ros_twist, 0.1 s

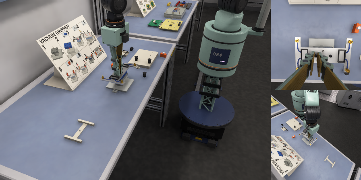R 766 -488 105, 0 0 -100, -99 11 0, 8. Base. Camera 1628 -59 682, -75 -29 -59, -36 93 0

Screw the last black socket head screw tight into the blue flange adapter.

twist: {linear: {x: 0.003, y: -0.003, z: -0.005}, angular: {x: 0.02, y: 0.00, z: -1.56}}
gripper: {position: 0.000}
cmd_vel: {linear: {x: 0.000, y: 0.000}, angular: {z: 0.00}}
